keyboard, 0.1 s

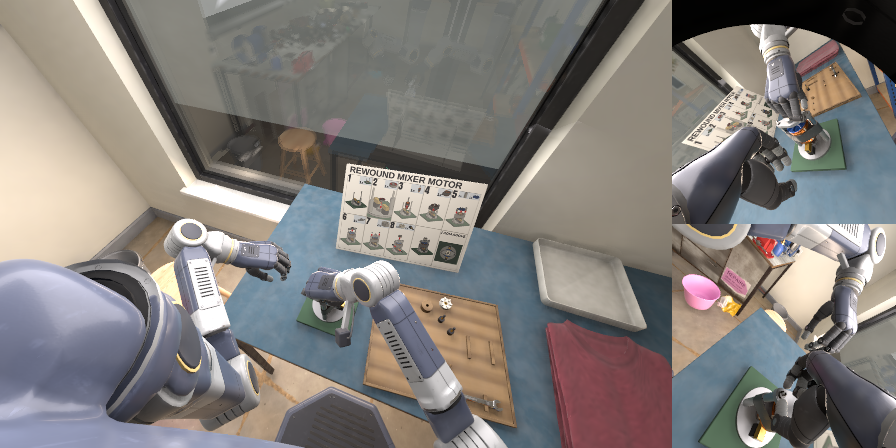R -30 629 261, 5 99 13, -94 0 34, 7, tips 18 31 106, 18 62 107, 7 44 74, -10 40 66, -21 39 59. L -159 610 319, 20 98 3, -97 21 -13, 19, tips 15 -30 125, 21 -64 125, 4 -65 126, -12 -65 122, -28 -67 109. Base. Camera 764, 0 77 63, 100 0 0

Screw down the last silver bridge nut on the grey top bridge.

R> q4 x1
